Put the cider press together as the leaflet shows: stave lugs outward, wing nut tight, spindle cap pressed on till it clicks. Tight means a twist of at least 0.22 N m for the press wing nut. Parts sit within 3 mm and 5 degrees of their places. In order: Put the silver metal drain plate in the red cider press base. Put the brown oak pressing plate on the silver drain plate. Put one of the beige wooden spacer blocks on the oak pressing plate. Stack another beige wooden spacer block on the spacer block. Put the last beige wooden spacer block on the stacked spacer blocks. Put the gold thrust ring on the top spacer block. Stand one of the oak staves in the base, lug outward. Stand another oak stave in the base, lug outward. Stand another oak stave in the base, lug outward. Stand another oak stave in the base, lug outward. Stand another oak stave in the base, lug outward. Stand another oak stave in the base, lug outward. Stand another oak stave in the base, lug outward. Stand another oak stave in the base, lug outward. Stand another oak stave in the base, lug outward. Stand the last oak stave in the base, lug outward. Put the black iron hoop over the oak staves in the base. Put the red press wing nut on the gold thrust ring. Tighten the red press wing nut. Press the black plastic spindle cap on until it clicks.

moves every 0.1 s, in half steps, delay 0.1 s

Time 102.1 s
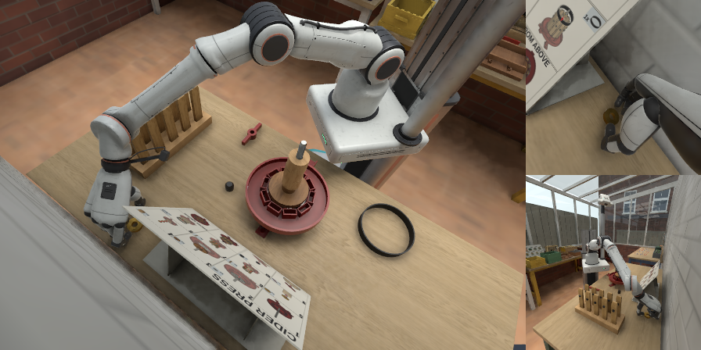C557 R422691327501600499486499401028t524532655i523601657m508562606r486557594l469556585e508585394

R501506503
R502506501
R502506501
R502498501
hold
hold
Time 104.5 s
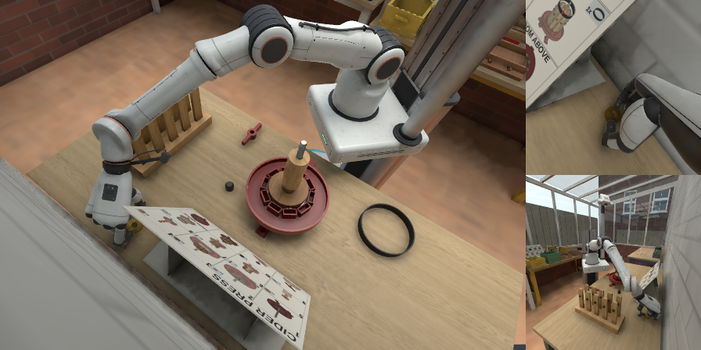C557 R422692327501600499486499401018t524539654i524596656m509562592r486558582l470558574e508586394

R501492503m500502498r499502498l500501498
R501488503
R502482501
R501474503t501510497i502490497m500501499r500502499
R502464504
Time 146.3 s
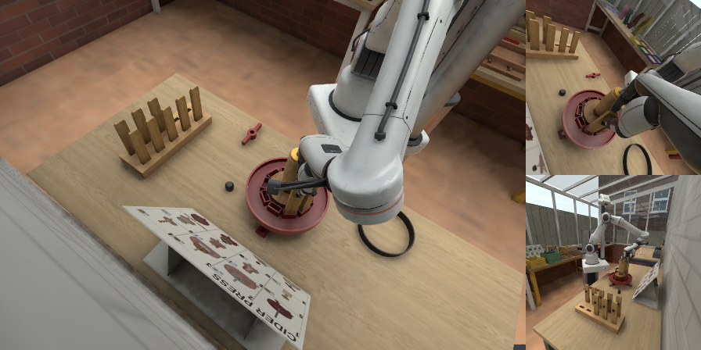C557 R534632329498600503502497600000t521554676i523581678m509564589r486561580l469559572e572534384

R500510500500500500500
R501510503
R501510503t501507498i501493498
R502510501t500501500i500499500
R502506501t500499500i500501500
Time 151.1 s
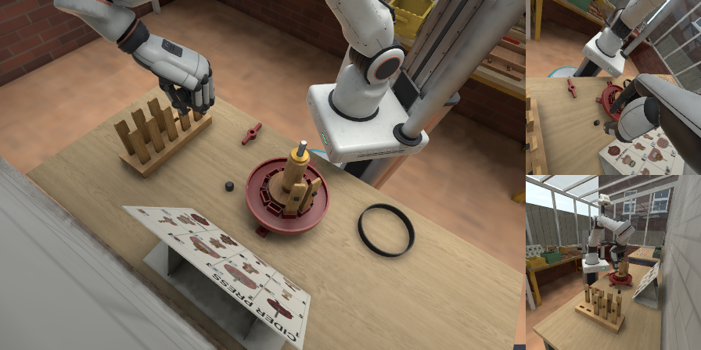C557 R462622377501600493600499506010t521544676i522589678m509562606r486557594l470555585e527549406

R434512561497536505500
R435514560495534504500
R434516559497536505500
R434520559497536505500
R435526560497536505500
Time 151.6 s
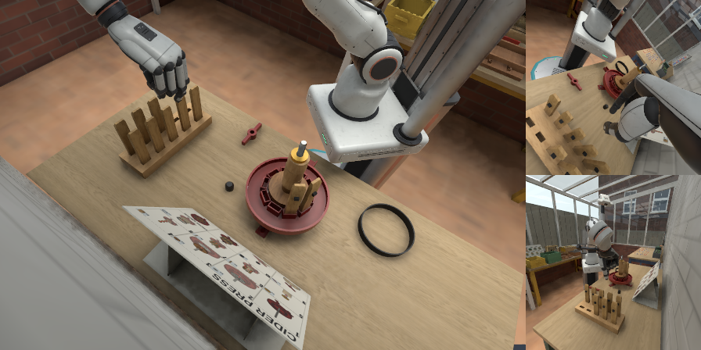C557 R444626394497600491596500472010t521544676i522589678m509562606r486557594l470555585e516560416

R434534561497536505500
R440542555499532506500
R450548547499526506500
R472544525499516506500
R489534507
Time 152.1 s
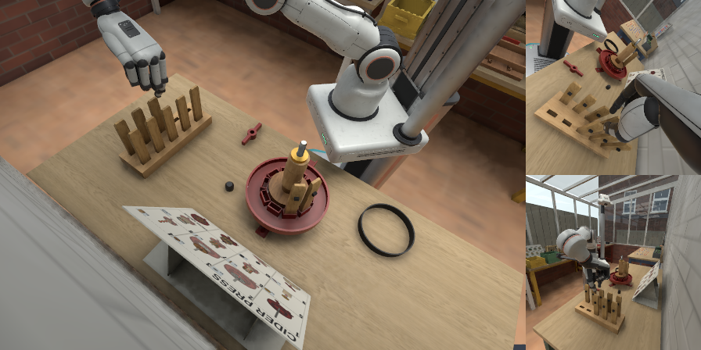C557 R427638410493599491582500442010t521544676i522589678m509562606r486557594l470555585e506577428

R498514499
hold
hold
hold
hold
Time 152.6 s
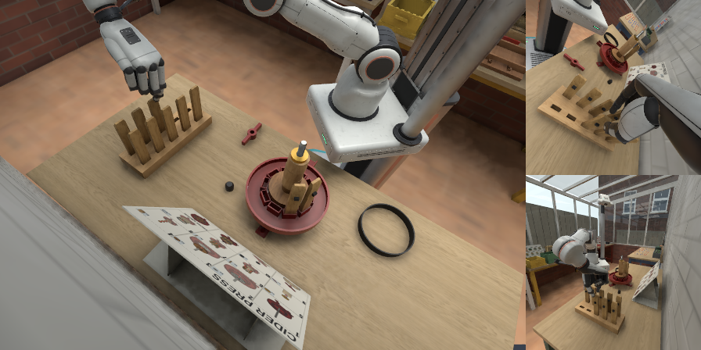C557 R426641411491599491581502442010t521544676i522589678m509562606r486557594l470555585e506576428

hold
R504498498
hold
hold
hold
R503512499
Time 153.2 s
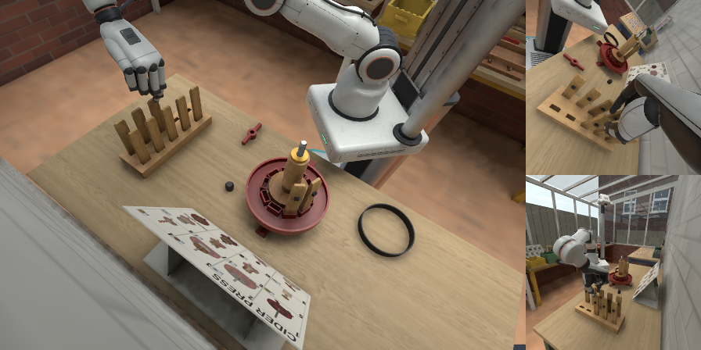C557 R426641410491599491581502442010t521544676i522589678m509562606r486557594l470555585e506576428

R502524501
R502528501500498500500
R502524501t500503500i500498500
R503518499t500505500i500496500
R502510501t500505500i500496500
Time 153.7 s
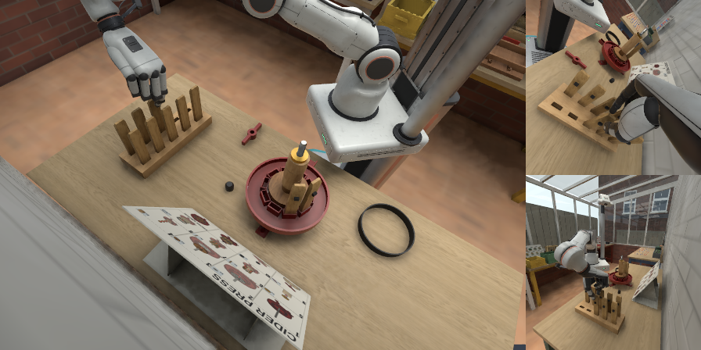C557 R426647410491599491582502442009t521544677i522588678m509562606r486557594l470555585e506577428

R502504501t500504500i500496500
Rt500504500i500496500
Rt500504500i500496500
Rt500504500i501495500
Rt500502499i500497499
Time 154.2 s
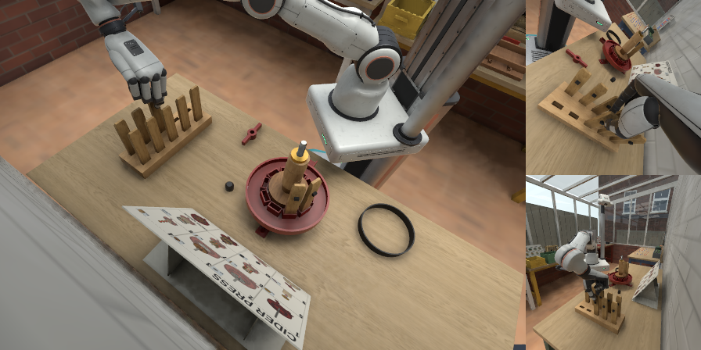C557 R426649410491599491582502442000t521551677i522582678m509562605r486557594l470555585e506577428

Rt501508497i502492497m500500497r500500497l500501497
Rt501514495i502487495m500499495r500500496l501501496
Rt501515495i502487495m500500495r500500496
R503494499m500500495r500500496l501501496
R503474499m500500496r500500496
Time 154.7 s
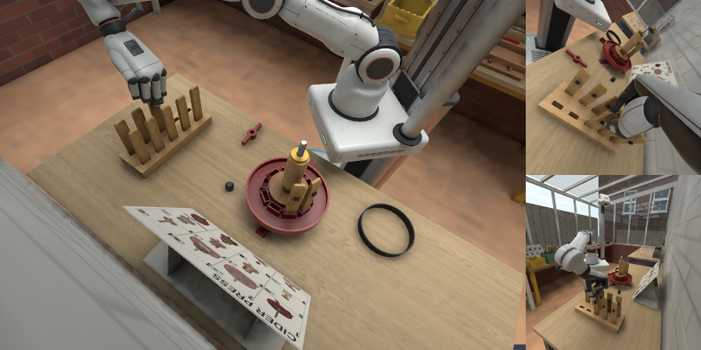C557 R426649410491599491582502442000t521552676i523580678m509562601r486557590l470556581e506577428

R503452499i502487496m500500496r500501496l501501497
R506432497503496502500m500500496r500501496l500501497
R511424490509490505500t502514496m500500496r500501496l500501497
R518412481514484508500m500500496r499501496l500501497
R528404475519480511500m500500496r499501497l500501497
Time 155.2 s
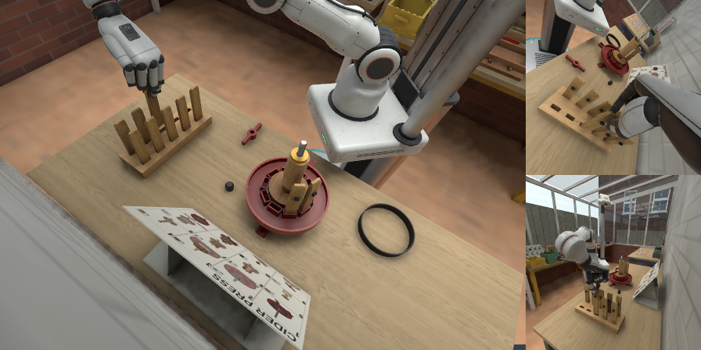C557 R427636409489599493584505445000t521553676i523580678m509562594r486558583l470558575e508573426

R536404470520476514500
R542406464520472514500m500501497r500502498
R548414461517472515500
R553424457515470514500
R562438453511468509500
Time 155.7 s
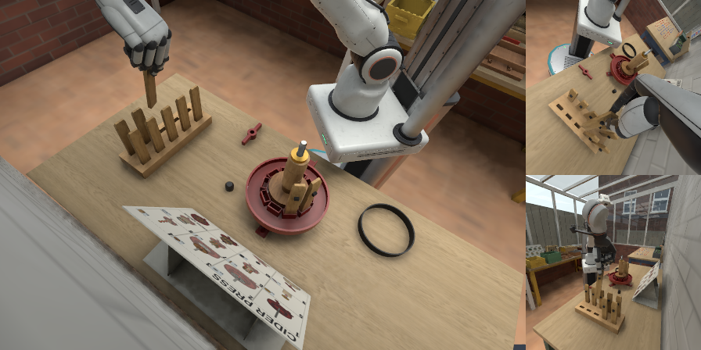C557 R435611401475597504591525467000t521553676i523581678m509563589r486560580l469559572e522552417

R569450445506464506500
R574464444503464502500
R578476441501464498500
R581490441500464493500
R582498439499464490500
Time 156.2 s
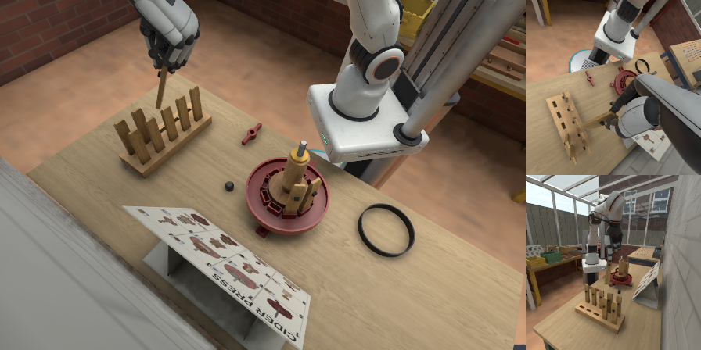C557 R455598384468595499595532502000t521553676i523581678m509563589r486560580l469559572e544535410

R585506438500464488500
R584510440500466488500
R583514437499466486500
R580516438499466486500
R580522438500466484500
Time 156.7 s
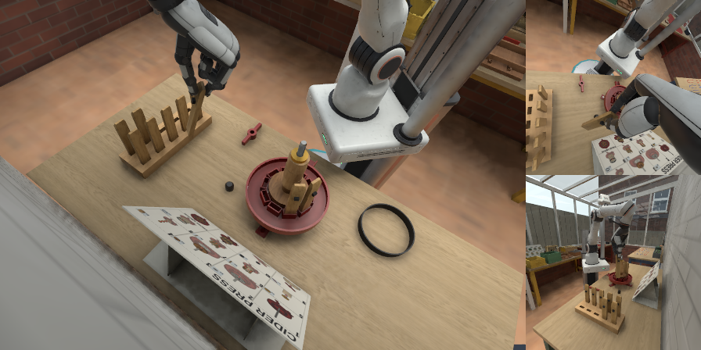C557 R475600368477597490592525530000t521553676i523581678m509563589r486560580l469559572e552532407

R583524437500466484500
R579524440502468485500
R580526442502470485500
R582532443503470483500
R579536444505470484500
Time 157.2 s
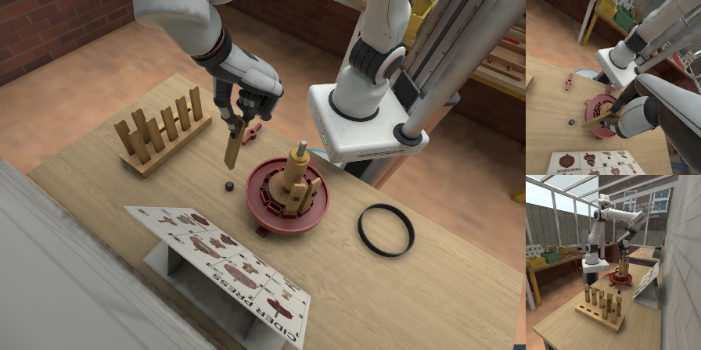C557 R497607351493599487581513557000t521553676i523581678m509563589r486560580l469559572e557531400

R576538445504472486500
R572542447504472486500
R566546455504476489500
R552550466503482490500
R531544483500490496500
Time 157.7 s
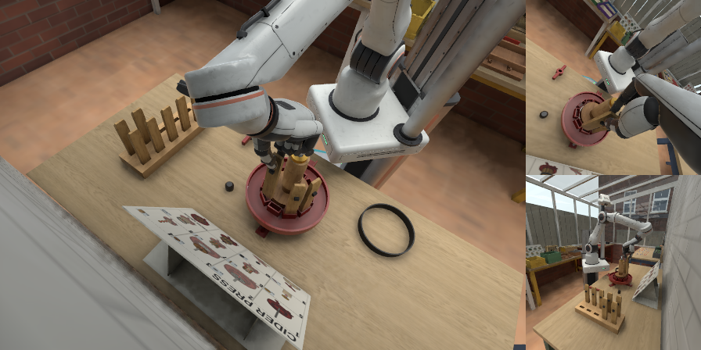C557 R517619335508599492564501577000t521553676i523581678m509563589r486560580l469559572e559535390

R511532497
R501514503
hold
R501498503498500499500
hold
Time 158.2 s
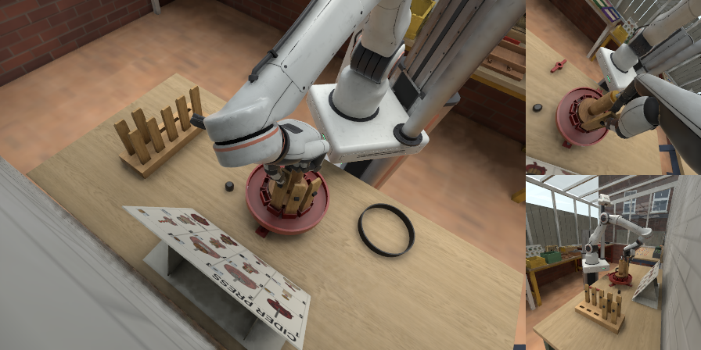C557 R521626333510599493560499580000t521553676i523581678m509563589r486560580l469559572e559536387

hold
R500502500
R500506500503500499500
R500510500
R502510501
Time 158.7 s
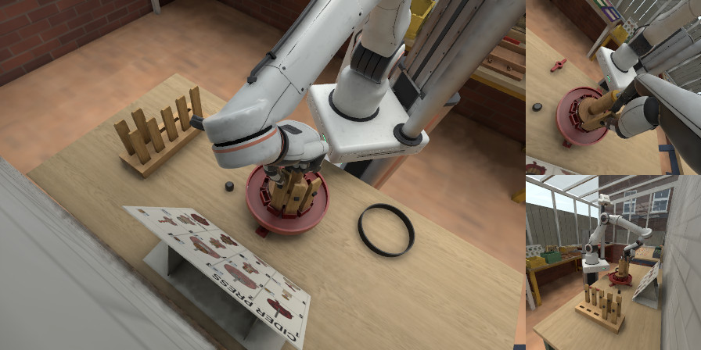C557 R521627333511599494560498580000t521553676i523581678m509563589r486560580l469559572e558537386

R501508503
R501508503
R501510503
R501498503
hold
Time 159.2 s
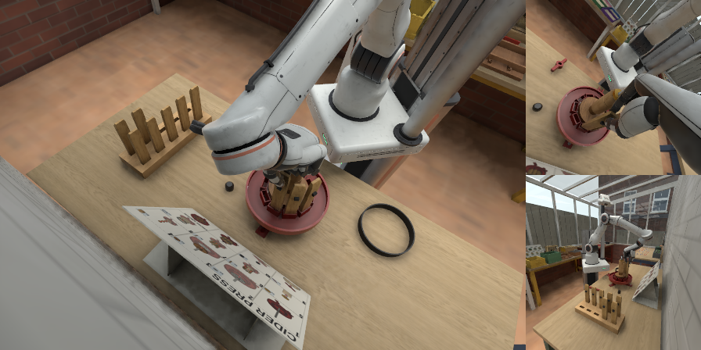C557 R521630332511599494560498580000t521553676i523581678m509563589r486560580l469559572e558537385

hold
hold
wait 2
R503496502502500501500
R503496502503502502500
R503500502503502502500
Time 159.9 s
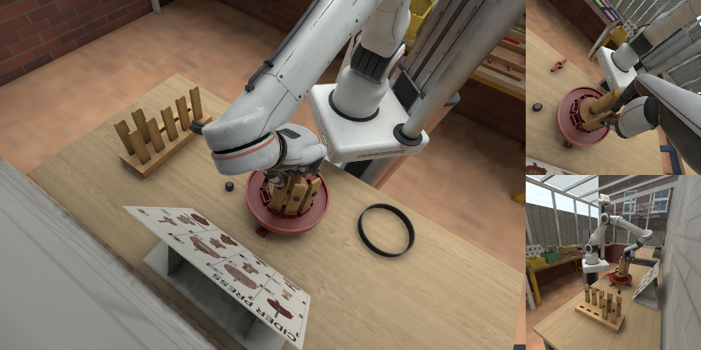C557 R521629332511599495560497580000t521553676i523581678m509563589r486560580l469559572e558538385

R502504504
R502508504
R501510503
R502510501t503513496i502486495m500501500r499501499
R502508501
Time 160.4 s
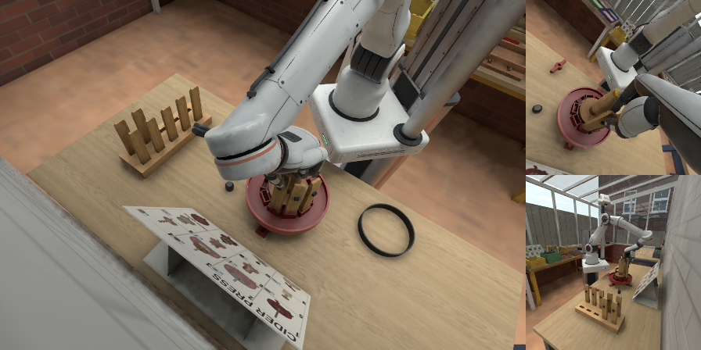C557 R521631332510599496561497579000t521553676i523581678m509564589r486560580l469559572e557538384

R502508501
R499508502
R501508503
R501508503
R502510501t501507498i501492498
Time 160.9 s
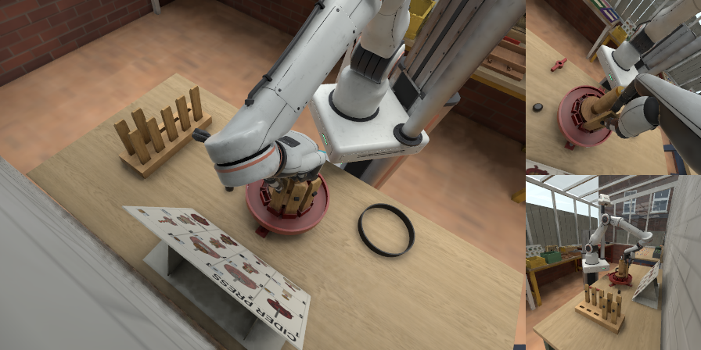C557 R521634332510599496561497579000t522553676i523580678m509564589r485561579l469559572e557539383

R500510500t500501500i500499500
R501508503t500499500i500501500
R501502503500500500500t500499500i500501500
Rt501498499i500502499
Rt500498500i499502500
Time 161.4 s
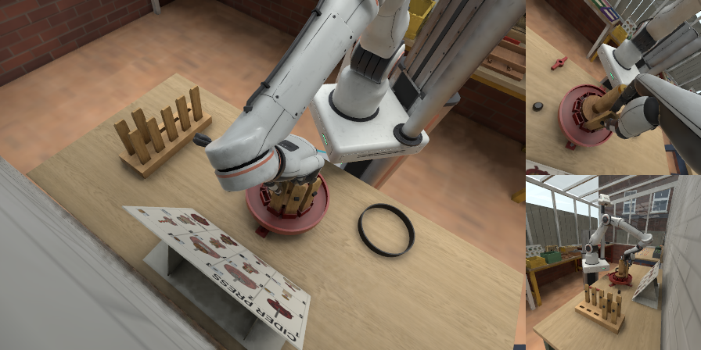C557 R521636332510599497561496579001t521551677i523582678m509564589r485561579l469559572e556539383

Rt500497500i499503500
Rt500498500m500500503r500499502l500499502
Rm500498509r501495505l501496504
R500498504i500501500m500499506r500497508l501497507
Rm500497507l501499504
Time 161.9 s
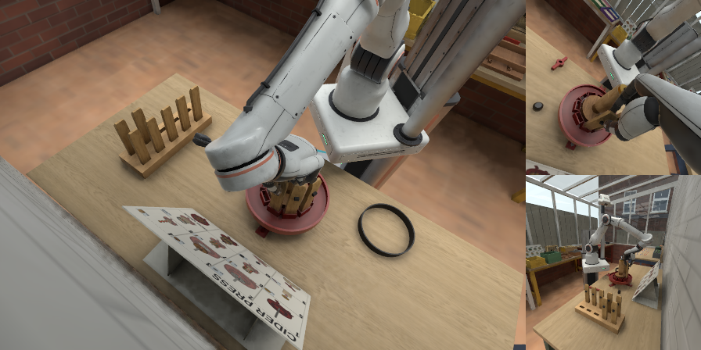C557 R521636332510599497561496579005t522548676i522586678m509563593r486558582l469557574e556539383

Rm500498506r500500503l501500503
Rm500498506r500500503l501500502
Rm499500503r500500503l500500502
R501496503m499501503r500500503l500500502
R501474503r500500503l500500503
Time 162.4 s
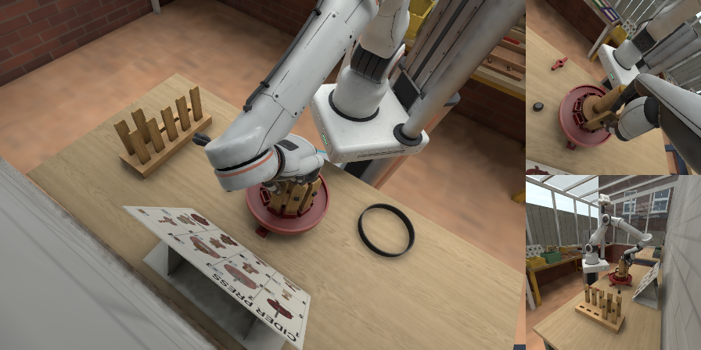C557 R521636332510599497561497579004t522548676i522586678m509560603r486557590l470556581e556539383

R499448502m500501502r500500503
R498424496l501500502
R499412495503500499500
R503424499
R504446505
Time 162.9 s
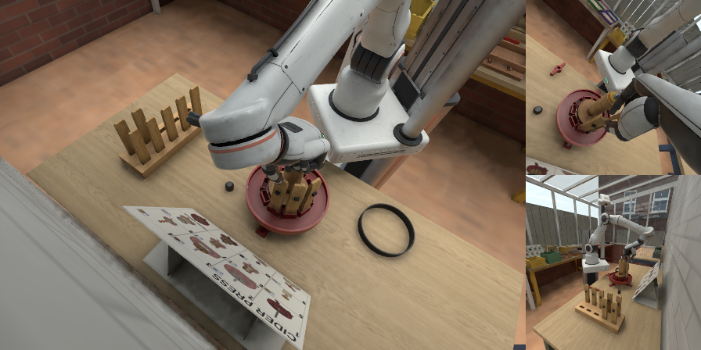C557 R520621332510599497561496579004t522548676i522586678m509562605r486557593l470555584e558537385

R505468507500500500500
hold
hold
hold
hold
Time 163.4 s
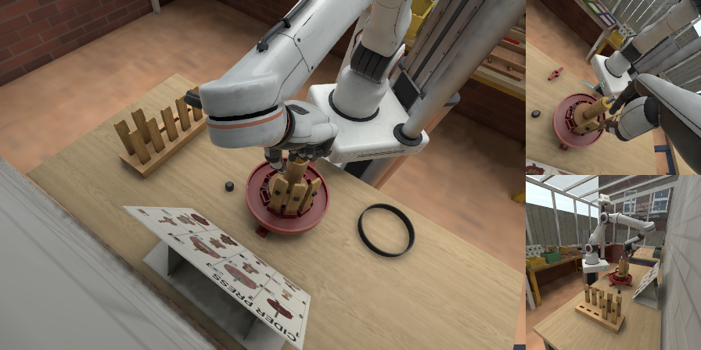C557 R521614332510599497561496579004t522548676i522586678m509562605r486557593l470555584e559536387

B502496500
B506488500
B511478500
B516469500
B520462500
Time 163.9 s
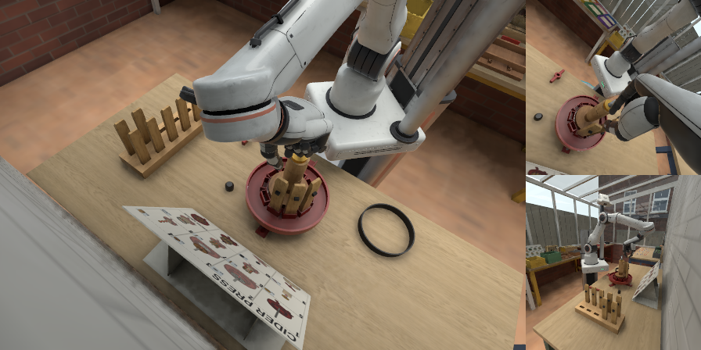C557 R518614336510599497561496579004t522548676i522586678m509562605r486557593l470555584e556536391

B523455500
B526448500
B528444500
B530442500
B532440500
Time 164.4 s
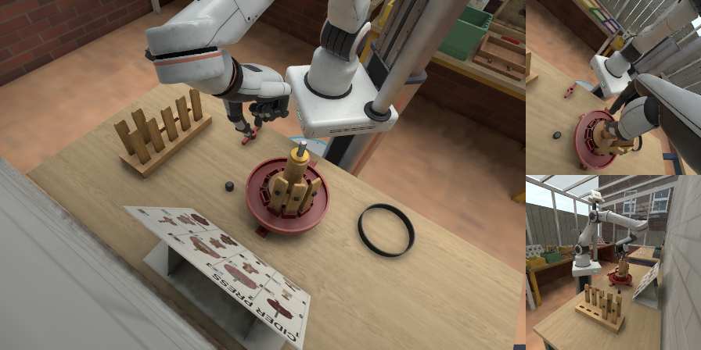C557 R500614359510599497561496579004t522548676i522586678m509562605r486557593l470555584e538536413

B531440500
B529443500
B528445500
B526450500
B522456500
